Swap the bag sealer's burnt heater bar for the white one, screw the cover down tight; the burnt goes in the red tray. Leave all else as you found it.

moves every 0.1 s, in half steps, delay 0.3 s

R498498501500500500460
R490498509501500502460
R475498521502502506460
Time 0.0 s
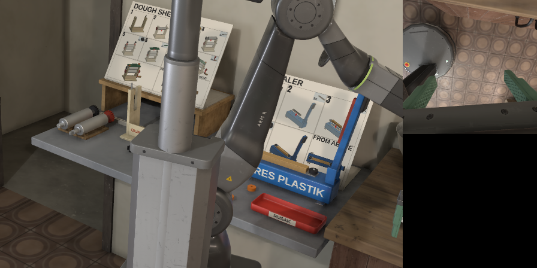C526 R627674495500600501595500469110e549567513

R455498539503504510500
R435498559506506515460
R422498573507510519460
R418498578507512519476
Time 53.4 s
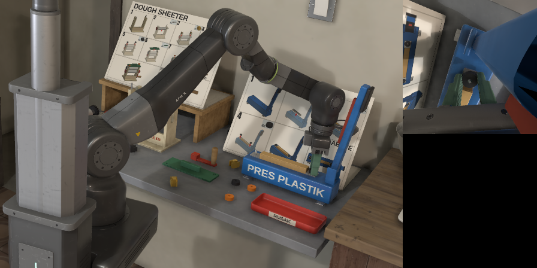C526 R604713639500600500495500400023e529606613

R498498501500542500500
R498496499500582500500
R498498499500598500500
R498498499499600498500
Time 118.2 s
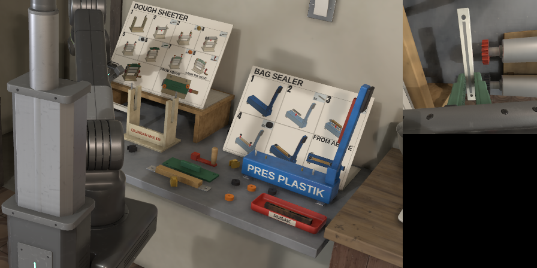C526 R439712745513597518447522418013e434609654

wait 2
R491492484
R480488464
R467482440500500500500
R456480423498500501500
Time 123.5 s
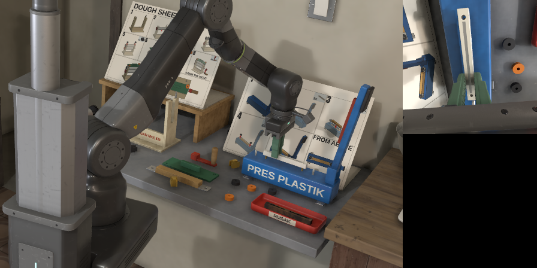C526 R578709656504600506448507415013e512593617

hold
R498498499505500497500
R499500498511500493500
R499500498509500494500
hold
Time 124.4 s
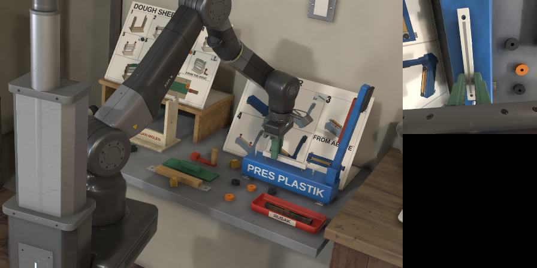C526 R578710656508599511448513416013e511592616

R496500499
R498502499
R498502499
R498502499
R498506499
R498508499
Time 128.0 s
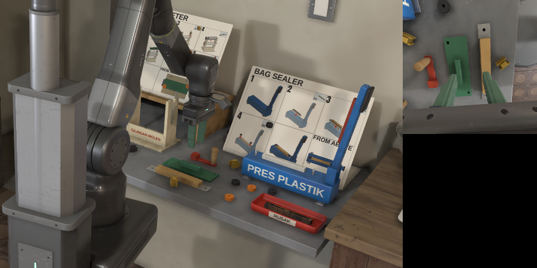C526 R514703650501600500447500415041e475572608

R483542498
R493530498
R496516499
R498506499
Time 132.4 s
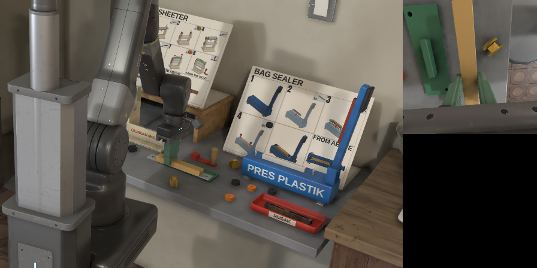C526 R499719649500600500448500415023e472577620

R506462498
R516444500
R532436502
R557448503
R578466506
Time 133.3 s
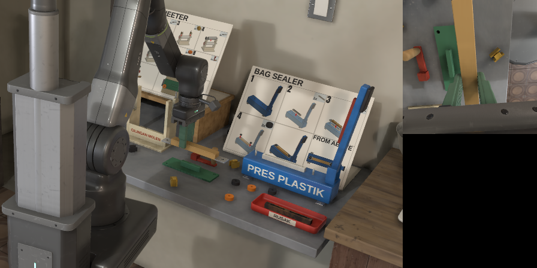C526 R514704651500600500448500415023e477573609

R603498505
R601498504499502498500
R601496504
R601496506
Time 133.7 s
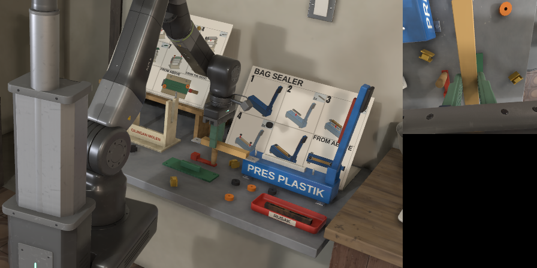C526 R537703653500600500448500415023e489578613

R599500506
R593502508
R581504507
R566506505
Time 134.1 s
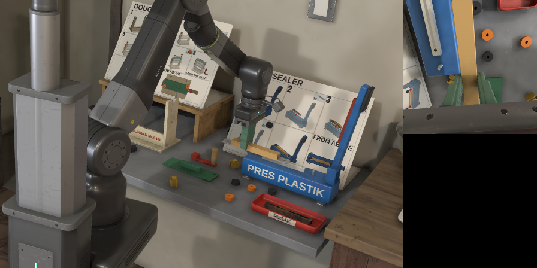C526 R560703654500600499447499415023e502586616

R538510502
R515514500
R502512501
R500506500
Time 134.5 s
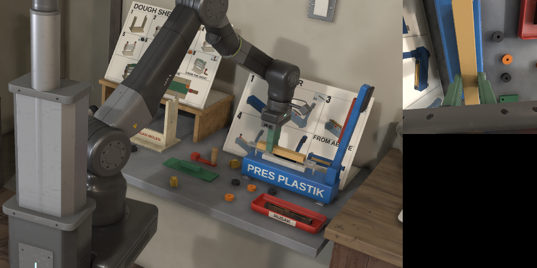C526 R577705656500600499447500415023e511593618

R498502501
hold
hold
hold
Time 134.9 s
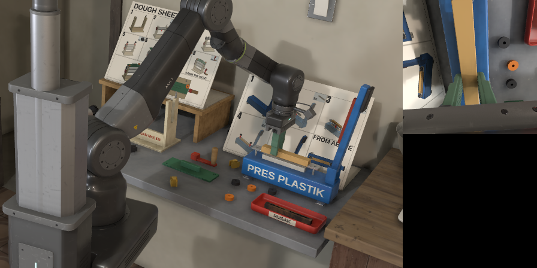C526 R578707656500600499447500415023e512595619

hold
hold
R496496499
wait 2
R498498499
hold
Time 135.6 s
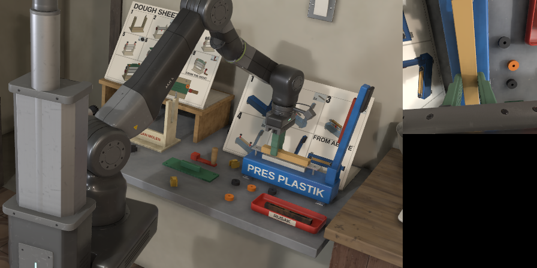C526 R578708656500600499447500415023e512595619

hold
R498498499
R498500499
R498502499
R496502499
R496504499
R498504499
R499504498
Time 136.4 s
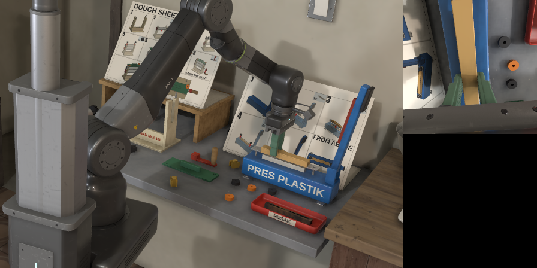C526 R577708656500600499447500415023e512595619

R499504498
R498504499
R498504499
hold
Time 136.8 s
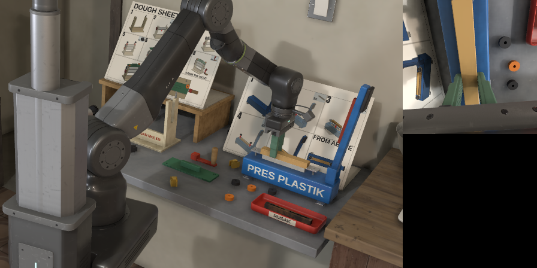C526 R577710656500600499447500415023e512595620

hold
hold
R498506499
R498514499
R498514499
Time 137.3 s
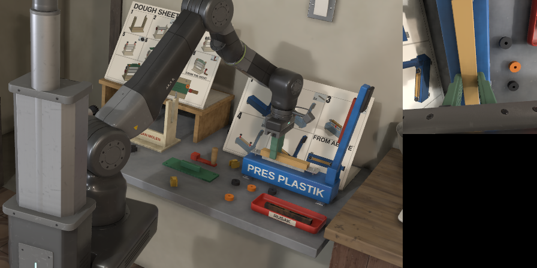C526 R577710656500600499447500415023e513596620

R498508501502500499518
R498504499
R498500499500500500500
R498500499
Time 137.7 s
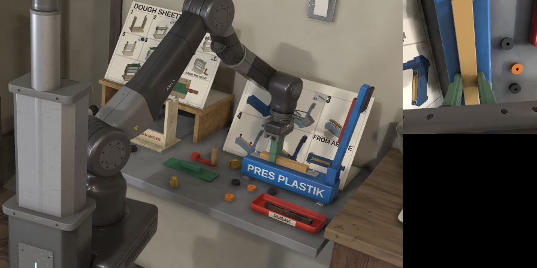C526 R577713656500600500447500415023e513597621

hold
hold
hold
R498482499
R497468495500500500503
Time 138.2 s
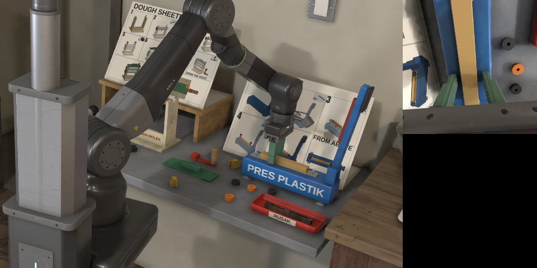C526 R577714656500600500447500415041e514597621

R495456483
R495454466
R495464441500500500496
R492484424
R490508424
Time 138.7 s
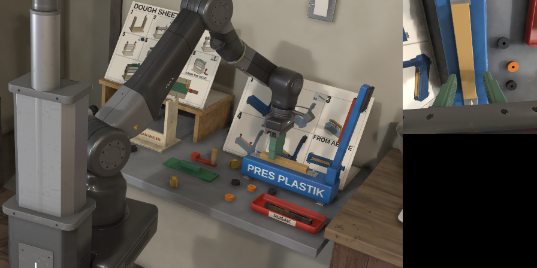C526 R577708654500600500447500415044e512594618

R491528436500500500506
R492544456
R493550475
R496544486
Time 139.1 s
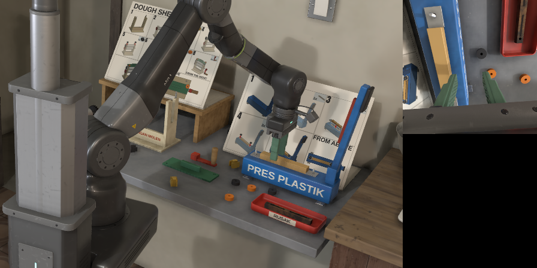C526 R576705640500600500447500415040e510588610

R498530492
R498516499
R498508499
hold
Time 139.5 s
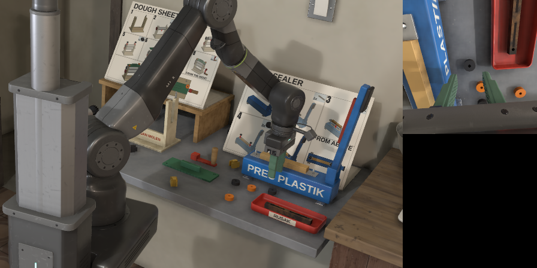C526 R575716633500600500447500415040e515591610

hold
hold
R499512502
R499526502
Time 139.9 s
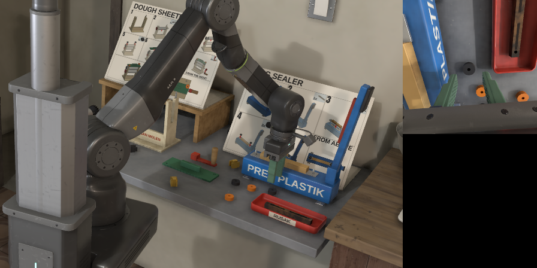C526 R575718633500600500447500415040e515592610

R499538502
R498542501
R498534499
R497522497
R499512498
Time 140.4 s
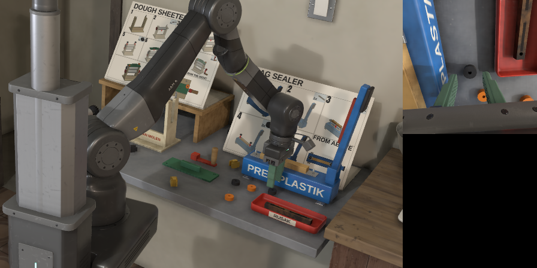C526 R575723634500600500447500415040e518595612

R498508499
hold
hold
R500498500500500500473
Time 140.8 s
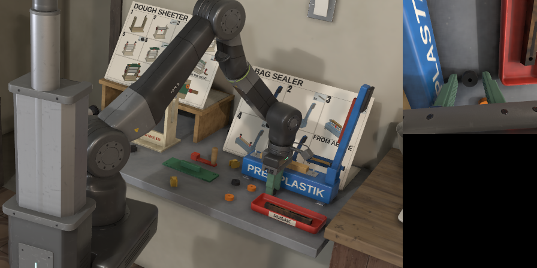C526 R575729634500600500447500415040e520598614

hold
hold
hold
hold
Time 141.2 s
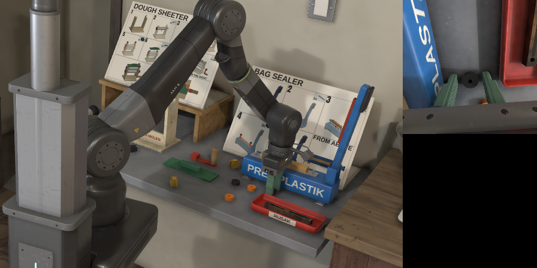C526 R575730634500600500447500415036e520599614

hold
R498480499
R498460501
R498456501
R498462501
R498474501
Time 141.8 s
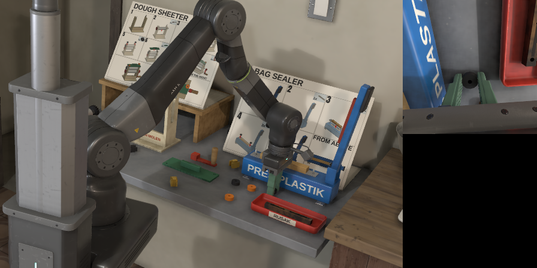C526 R576728634500600500447500415024e520598614

R500482500
hold
hold
hold
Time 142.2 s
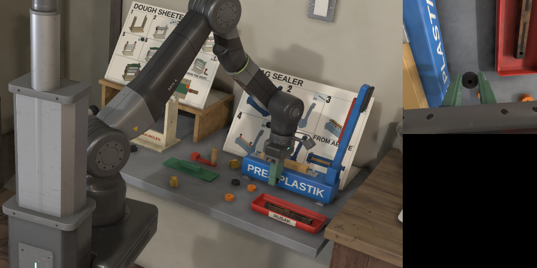C526 R576720634500600500447500415024e516593612

R498482499
R501462498
R510442499499492498500
R524434504500484500500
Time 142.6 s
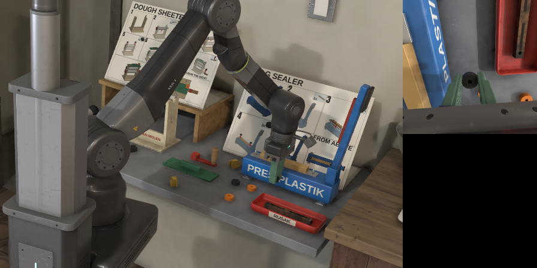C526 R576718634500600500447500415024e516592611

R546444508500478500500
R568460513500474500500
R581480515500472500500
R585496516500472500500
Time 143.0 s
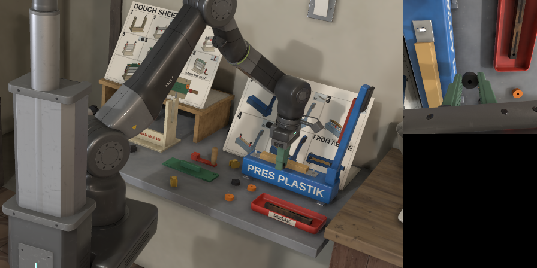C526 R582706635500600500457500410024e514590608

R575506515500476500500
R556510510501484498500
R532512504501492498500
R511514501
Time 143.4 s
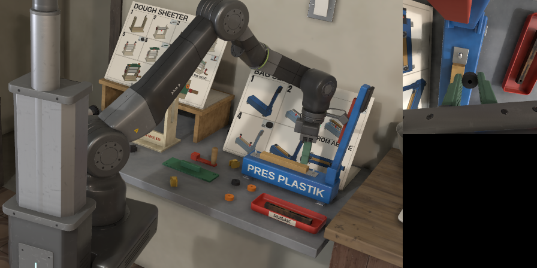C526 R598704638500600500474499403024e522597610

R500512500
R498508499
hold
hold
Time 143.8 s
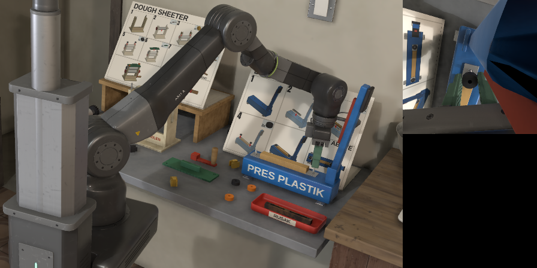C526 R605707640500600500479500402024e528604612

R498498501500498500500
hold
hold
R495498497
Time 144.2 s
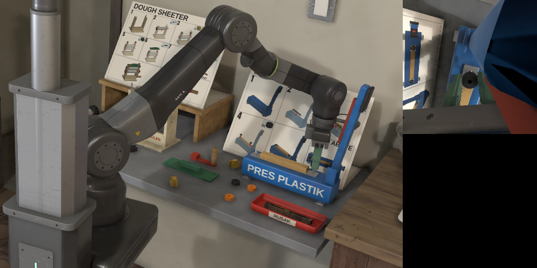C526 R605708639500600500480500402024e528604612

R495498495
R495500497
R496504499
R496506499
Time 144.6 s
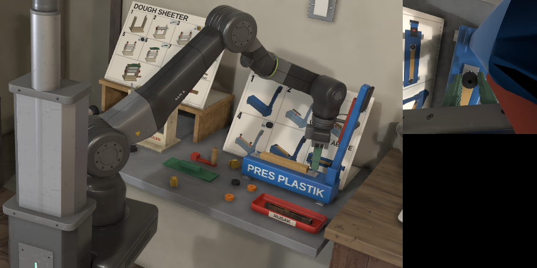C526 R604708639500600500480500402024e528604612

R498504499
R498504499
R497506497
R498510499
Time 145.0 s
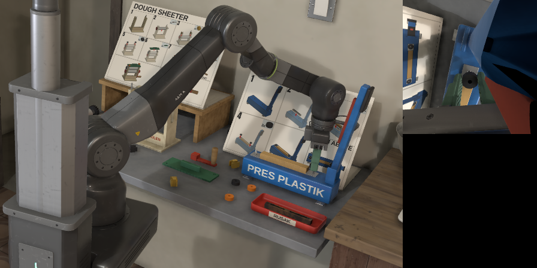C526 R604709639500600500480500402024e528604612

R498512499
hold
hold
R498504499
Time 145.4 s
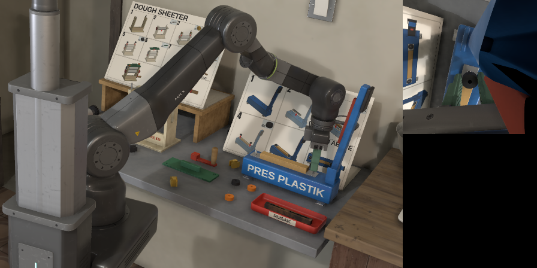C526 R604709639501600500480500402024e528604612

R498496499
R498490499
R498488499
R496490499
hold
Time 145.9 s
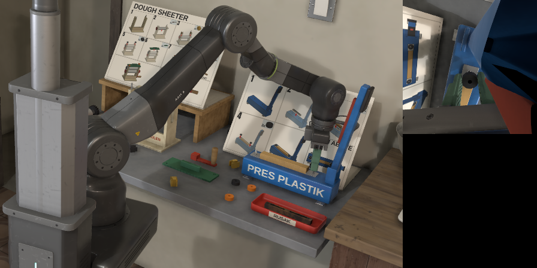C526 R604709639500600500480500402024e528605612

R498498499
hold
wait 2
R500500500
R500502500
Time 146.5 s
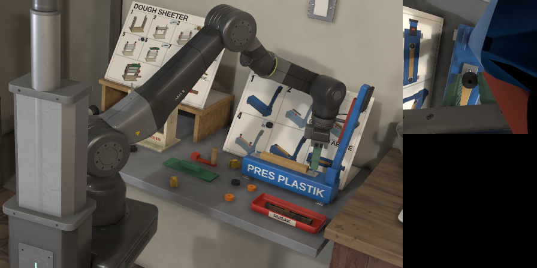C526 R604708639500600500480500402024e527604612

R498504499
R498504499
R498504499
R499502498
R501498498
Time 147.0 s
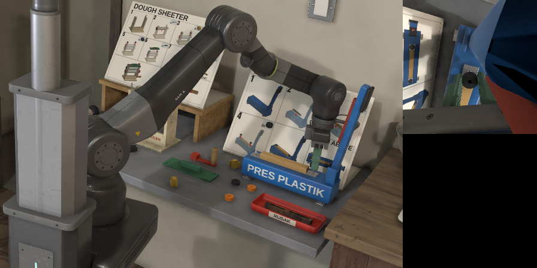C526 R604709639500600500480500402024e528604612

R500498500
R497498505
R495498503
R492498502
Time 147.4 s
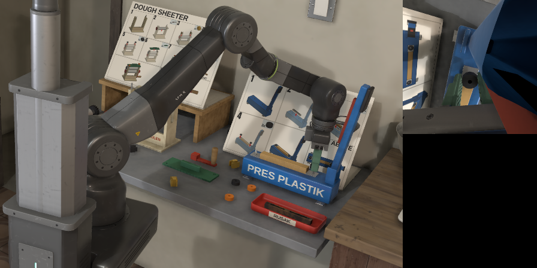C526 R605709639500600500480500402024e528605612

R491498498
R493498496
R497498495
R498498494
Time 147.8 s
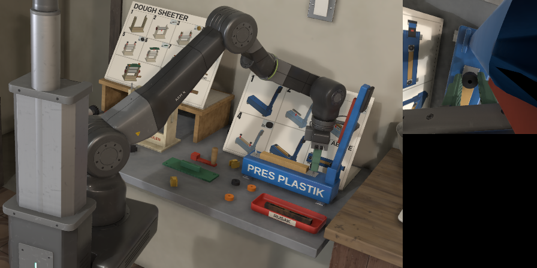C526 R604709639500600500480500402024e528605612

R501496496
R502498499
R498502501
R494508502
